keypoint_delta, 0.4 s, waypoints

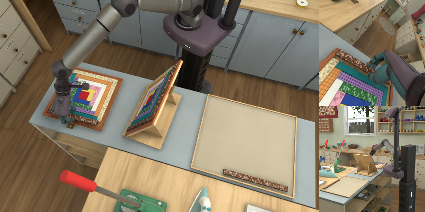R -386 964 440, 3 100 5, -28 6 -96, 17, tips 14 31 124, 24 63 126, 6 63 125, -10 43 56, -22 41 51. Base. Camera 1894, 1 89 45, 100 -1 0

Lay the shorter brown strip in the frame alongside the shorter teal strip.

R502510499493502487500500515t501511497i499494498m500496498r500499500l501499501 B500500500
